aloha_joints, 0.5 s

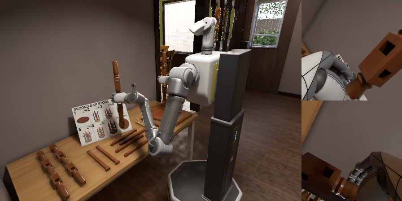R joints 29 31 -58 124 -43 -103 -9, 562 -224 951, 49 -86 -17, 87 50 -1, 28, tips 15 27 134, 25 72 135, 6 72 135, -11 72 131. L joints -6 30 -12 137 -13 -54 121, 560 305 966, 80 -55 -26, -56 -83 0, 28, tips 15 -26 134, 26 -69 135, 7 -71 135, -11 -72 131. Torso joints 672. Base. Camera -434 993 1411, 64 -66 -39, -73 -68 -4
[-0.100, 0.531, -0.208, 2.385, -0.221, -0.938, 2.106, 0.27, 0.015, -0.026, 0.134, 0.026, -0.069, 0.135, 0.007, -0.071, 0.135, -0.011, -0.072, 0.131, 0.507, 0.547, -1.019, 2.170, -0.744, -1.793, -0.154, 0.27, 0.015, 0.027, 0.134, 0.025, 0.072, 0.135, 0.006, 0.072, 0.135, -0.011, 0.072, 0.131, 0.672, 0.000, 0.000, 0.000]

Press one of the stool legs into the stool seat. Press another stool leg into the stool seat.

[-0.101, 0.533, -0.207, 2.388, -0.219, -0.938, 2.106, 0.13, 0.012, -0.055, 0.125, 0.023, -0.053, 0.130, 0.006, -0.062, 0.131, -0.011, -0.070, 0.131, 0.508, 0.545, -1.020, 2.172, -0.745, -1.795, -0.157, 0.13, 0.013, 0.056, 0.125, 0.023, 0.056, 0.130, 0.006, 0.064, 0.132, -0.011, 0.069, 0.131, 0.672, 0.001, -0.046, 0.000]
